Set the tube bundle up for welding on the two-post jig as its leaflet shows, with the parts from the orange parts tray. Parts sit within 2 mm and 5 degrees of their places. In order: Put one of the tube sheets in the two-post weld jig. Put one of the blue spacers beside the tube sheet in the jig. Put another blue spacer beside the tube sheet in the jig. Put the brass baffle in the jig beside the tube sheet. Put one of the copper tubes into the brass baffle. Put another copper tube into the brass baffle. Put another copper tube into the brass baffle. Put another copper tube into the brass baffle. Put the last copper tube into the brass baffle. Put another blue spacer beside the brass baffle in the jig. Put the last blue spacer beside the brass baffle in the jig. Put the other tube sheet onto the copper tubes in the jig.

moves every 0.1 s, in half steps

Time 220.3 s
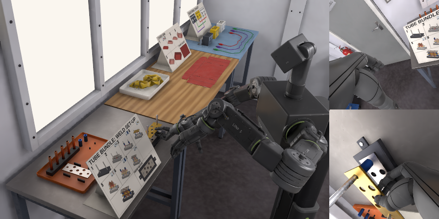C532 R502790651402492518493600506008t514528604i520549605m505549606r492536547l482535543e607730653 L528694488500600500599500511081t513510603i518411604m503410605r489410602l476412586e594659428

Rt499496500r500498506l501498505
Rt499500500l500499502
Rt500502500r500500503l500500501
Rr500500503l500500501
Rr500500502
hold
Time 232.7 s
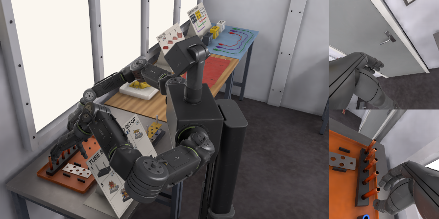C532 R396771620501600499417500444027t512520604i520559605m505560605r492534555l482533550e480694645 L429694477500600500599500511081t513510603i518411604m503410605r489410602l476412586e495660417

R472514485
R489506494
R499500499
hold
hold
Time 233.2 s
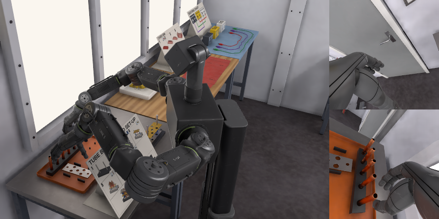C532 R392773619500600500418500443028t512519604i520560605m505560605r492534555l482533550e476696642 L429694477500600500599500511081t513510603i518411604m503410605r489410602l476412586e495660417

R501504499i500499500
R501508499
R501518499t501504500i500497500m500498500
R501524499t500501500i500499500
R503530500t500503500i500498500
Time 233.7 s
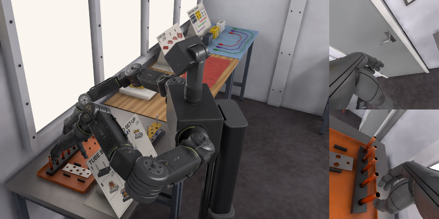C532 R392776619500600500418500443024t513521604i520557605m505558605r492534555l482533550e476698641 L429694477500600500599500511081t513510603i518411604m503410605r489410602l476412586e495660417

R501528499t500499500i500501500m500499500
R503524497i500501500
R501516499t500499500i500501500
hold
hold
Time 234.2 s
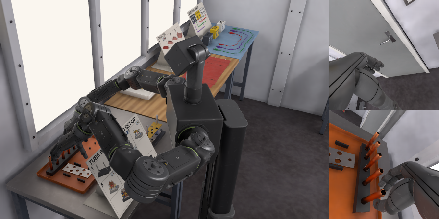C532 R392780619500600500418500443024t513521604i520558605m505558605r492534555l482533550e475701640 L429694477500600500599500511081t513510603i518411604m503410605r489410602l476412586e495660417

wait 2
Rt500504500i500495500m500495500
hold
Rt500504500i500494500m500495500
Rt500503500i500494500m500495500
Rt500503500i500494500m500495500
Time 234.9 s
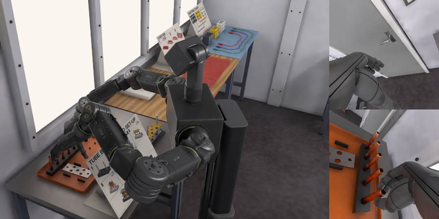C532 R392780619500600500418500443014t513525604i520552606m505552605r492534555l482533550e475701640 L429694477500600500599500511081t513510603i518411604m503410605r489410602l476412586e495660417

Rt500503500i500494500m500495500
Rt500504500i500494500m500495500
Rt500499500i500499499m500495500
Rt500501500i500497499m500499500
Rt501507498i499496498m500499498r500500499
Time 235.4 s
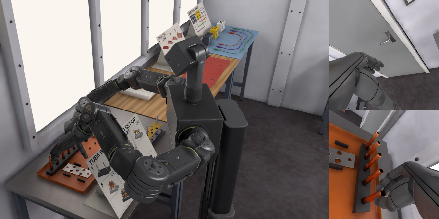C532 R392780619500600500418500443009t513525605i520547605m505546606r492534555l482533550e475701640 L429694477500600500599500511081t513510603i518411604m503410605r489410602l476412586e495660417

Rt501510497i499495499m500499498r500500497l500500498
Rt501508498i499497499
Ri499496499m500497499
Ri499495498r500500498l501500498
Rr500500498
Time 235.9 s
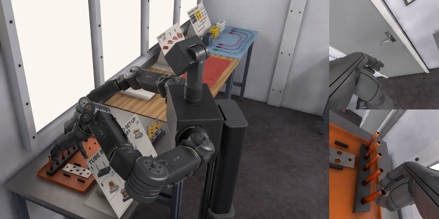C532 R392780619500600500418500443007t513527604i521546606m505547605r492534552l482533547e475701640 L429694477500600500599500511081t513510603i518411604m503410605r489410602l476412586e495660417

R503494500t501507498r500500498l500500498
R501488499t501508498r500500498l500500498
R501480499
R503474497r500501498l500501499
R504472499l500501499
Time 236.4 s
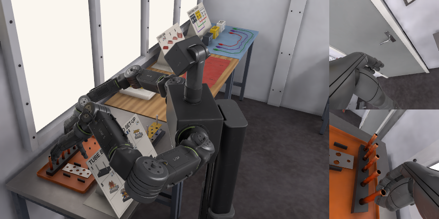C532 R392778619500600500418500443007t513527604i521546605m505547605r492534549l482534545e475699640 L429694477500600500599500511081t513510603i518411604m503410605r489410602l476412586e495660417

R504470499t501508498
R504468499t501509497i498495498m500496498r499501499l500501499
R503470497l500501499
R503476497e499484501
R501482499r500501499
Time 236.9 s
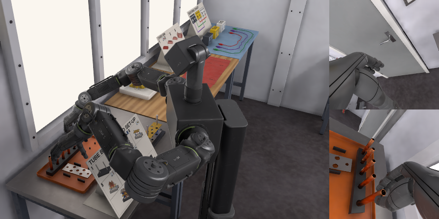C532 R392773619500600500418500443007t513527604i520547605m506547605r491535548l482535544e476696642 L429694477500600500599500511081t513510603i518411604m503410605r489410602l476412586e495660417

hold
hold
hold
hold
R520488503500502500500
R538480511500504500500
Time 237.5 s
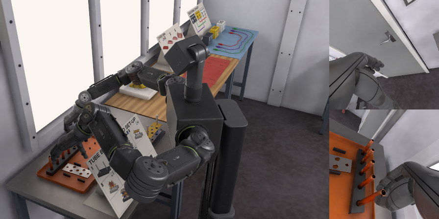C532 R393771619500600500417500444007t513527604i520547605m506547605r492536547l482535543e476695642 L429694477500600500599500511081t513510603i518411604m503410605r489410602l476412586e495660417

R567468524500508500500
R588460535500510500500
R604458542500512500500
R609460545500514500500
R610468550500518500500
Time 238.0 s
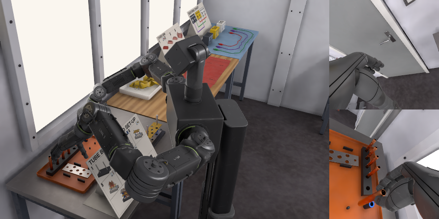C532 R410764627500600500413500450007t513527604i520547605m506547605r492536547l482535543e493689653 L429694477500600501599500511081t513510603i518411604m503410605r489410602l476412586e495660416

R609476554499520499500
R607480561499522499500
R607482564499522499500
R607484567500524500500e617492513
R607486567500524500500
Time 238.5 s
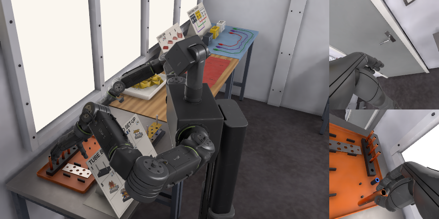C532 R431761639499600500407499464007t513527604i520547605m506547605r492536547l482535543e517686659 L429694477500600500599500511081t513510603i518411604m503410605r489410602l476412586e495660417

R606488565500524500500e615496499 Le497502500
R607490564499524499500
R610492555499524499500
R616494547500524497500
R619494536501526499500e613484470
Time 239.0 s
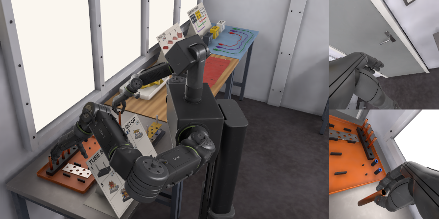C532 R453759651499600500402499480007t513527604i520547605m506547605r492536547l482535543e540684657 L429694477500600500599500511081t513510603i518411604m503410605r489410602l476412586e495660417

R622496527500530500500
R623498516500532500500 L503500497
R623502508499534499500e608482448
R622504495499534499500
R619506481500532500500e597474436
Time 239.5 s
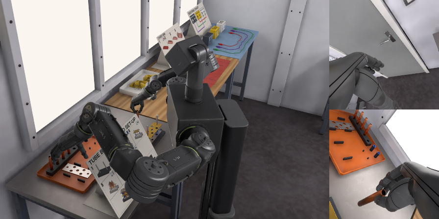C532 R474760654499600500400499501007t513527604i520547605m506547605r492536547l482535543e563681648 L429694477500600500599500511081t513510603i518411604m503410605r489410602l476412586e495661417

R616510462501530501500e590470432
R606514449500526503500e581474431
R582514450500518503500e557476446
R556510460500512503500t502510498i499495499l500500499e529470470
R532506475
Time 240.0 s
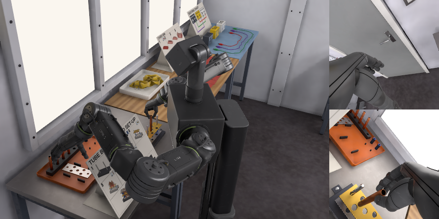C532 R494762645497600501402497518007t513527604i520547606m506547605r492536547l482535543e578676636 L429694477500600501599500511081t513510603i518411604m503410605r489410602l476412586e495661417

hold
hold
hold
hold
hold
R503500497499500501500e493492504
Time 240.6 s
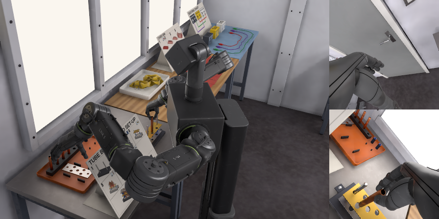C532 R495762645498600501402497518006t514528605i520547606m506547605r492536547l482535542e578674636 L429694477500600500599500511081t513510603i518411604m503410605r489410602l476412586e495660417

R504502499
R504504499496500501500
R506504500496500501500e487482510
R507504499493500501500
R507504499
